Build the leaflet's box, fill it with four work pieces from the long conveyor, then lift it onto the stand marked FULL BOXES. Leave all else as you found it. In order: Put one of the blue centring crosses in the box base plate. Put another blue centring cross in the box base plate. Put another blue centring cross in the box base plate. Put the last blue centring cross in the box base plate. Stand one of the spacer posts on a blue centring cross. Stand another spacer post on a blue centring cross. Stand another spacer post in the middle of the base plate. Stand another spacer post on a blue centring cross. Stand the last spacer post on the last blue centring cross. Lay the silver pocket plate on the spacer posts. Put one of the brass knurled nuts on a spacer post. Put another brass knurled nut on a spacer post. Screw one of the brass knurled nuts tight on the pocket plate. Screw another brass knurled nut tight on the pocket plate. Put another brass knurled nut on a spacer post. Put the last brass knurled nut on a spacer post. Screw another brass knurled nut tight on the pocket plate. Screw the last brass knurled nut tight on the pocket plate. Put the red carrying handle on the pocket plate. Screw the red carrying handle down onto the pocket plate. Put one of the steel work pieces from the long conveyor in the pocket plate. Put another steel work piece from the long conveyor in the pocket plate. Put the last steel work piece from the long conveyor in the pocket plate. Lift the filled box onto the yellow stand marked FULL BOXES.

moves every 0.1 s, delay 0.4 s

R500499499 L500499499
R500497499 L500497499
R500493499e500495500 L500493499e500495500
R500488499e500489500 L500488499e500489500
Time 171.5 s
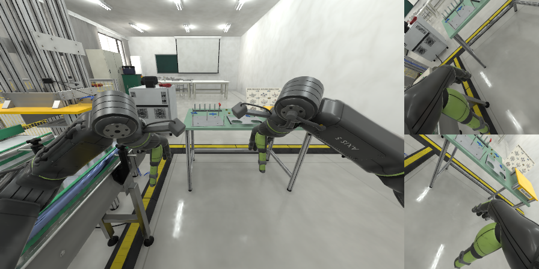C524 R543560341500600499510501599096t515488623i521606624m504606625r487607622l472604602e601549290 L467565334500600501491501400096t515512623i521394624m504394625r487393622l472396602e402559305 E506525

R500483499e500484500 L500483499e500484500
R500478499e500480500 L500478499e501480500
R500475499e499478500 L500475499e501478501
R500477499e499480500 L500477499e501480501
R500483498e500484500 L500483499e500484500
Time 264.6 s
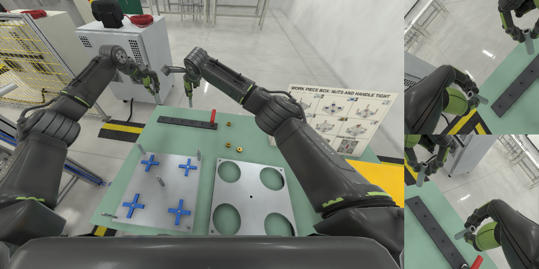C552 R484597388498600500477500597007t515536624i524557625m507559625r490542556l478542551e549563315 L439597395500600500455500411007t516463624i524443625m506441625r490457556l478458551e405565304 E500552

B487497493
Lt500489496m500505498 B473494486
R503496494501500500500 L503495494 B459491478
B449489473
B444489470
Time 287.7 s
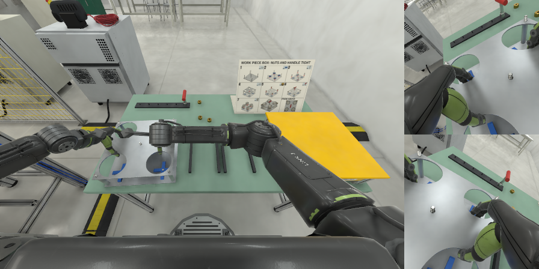C552 R453625337479598497493502600076t515502624i523594625m506591626r490543556l478542551e543580310 L408625334520598500507498400076t514498625i523406626m505409625r490457556l478458551e366557244 E500552

Rm500501500r500499504l501499504 Lr500501504l501503505
R501494500r500499506l501499506 L500494499t500501500r500500503l501501506
R501481500r500499505 L501481499r500500502
R501470499l500499504e498482506 L501469499r500500502l500499503
R502467499l500500502e498471509 L501466499r500500502
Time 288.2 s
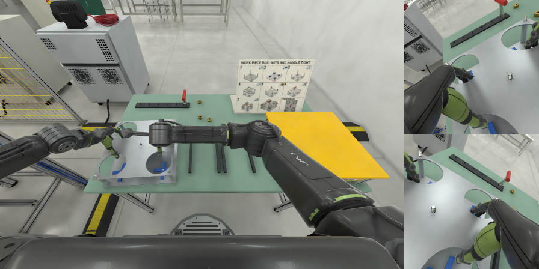C552 R453625337479598497492502600090t515494624i523600626m506600626r490541561l478540554e543580310 L408625335520598500507499400090t515505625i523401626m506401625r490460561l478460554e366557244 E500552

R502473499r500500501e498474507 L501473499r500500502
R501485499 L501486499499500500500r500500502l501501501
L501495499
hold
hold
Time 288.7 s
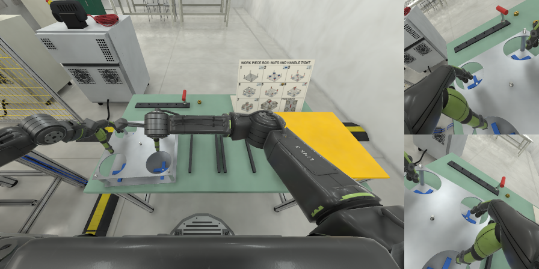C552 R453614337479598497492502600090t515494624i523599625m506600626r490540566l478539559e543573313 L407613335520598500507499400090t515506625i523401626m506401625r490460564l478460559e366554243 E500552

B502499503
B508495513
B519488529
B530482545
B538477557
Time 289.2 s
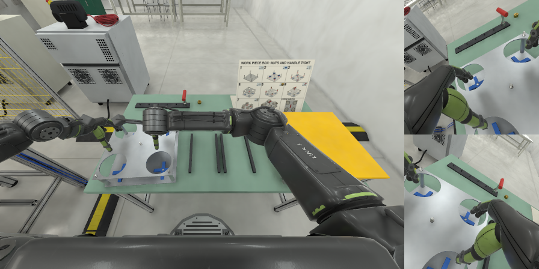C552 R453612337480598497492502600090t515494624i523599625m506600626r490540566l479539560e543570313 L408611334520598499507498400090t515506625i523401626m506401625r490460566l479461560e366553243 E500552

B542475564
B543475566
B541476563
R498499497 B535480554
B526485540
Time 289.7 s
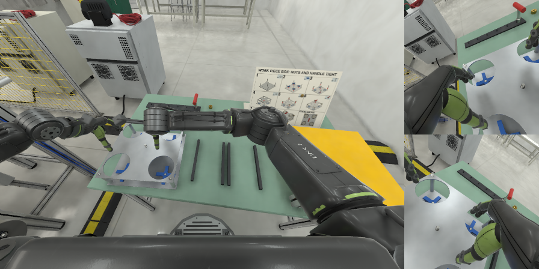C551 R454612338479598497492502600090t515494624i523599625m506600626r490540566l479539560e544570311 L408611335519598499507498400090t515506625i523401626m506401625r490460566l479461560e365554245 E500552

B515491524
hold
hold
hold
hold
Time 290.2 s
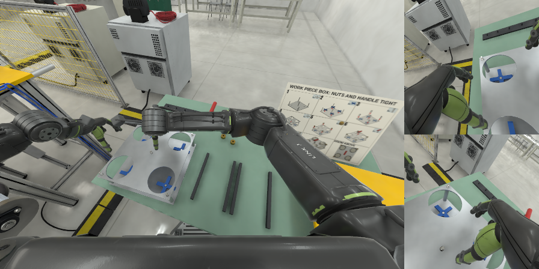C552 R453612336479598496492502600090t515494624i523599625m506600626r490540566l479539560e541570312 L407612333519598499507497400090t515506625i523401626m506401625r490460566l479461560e365553240 E500552

hold
hold
hold
hold
hold
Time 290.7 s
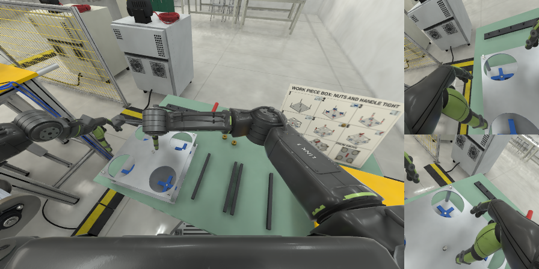C551 R453612337480598497492502600090t515494624i523599625m506600626r490540566l479539560e543570314 L408611335520598499507498400090t515506625i523401626m506401625r490460566l479461560e366553243 E500552

hold
R514499508500502499500t500510500i501491500m500491500
R527499518500503498500t500513500i501488500m500489500
R538499525500504498500t500511500i500489500m500489500
R542499528501505498500t500511500i500489500m501488500
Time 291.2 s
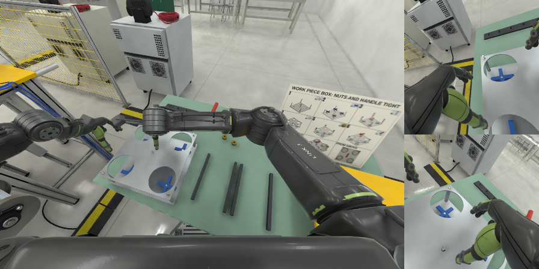C552 R453612337479598497492502600090t515494624i523599625m506600626r490540566l479539560e543570314 L407611334520598499507498400090t515506625i523401626m506401625r490460566l479461560e366553243 E500552

R544499529501505497500t500512500i500489500m501488500e531495501
R544498530500505497500t500511500i500489500m500488500e528491501
R544498530500505497500t500509500i500495500m500494500
R545499530500505497500t500502500i500495500m500495500
R545499530500506497500t500503500
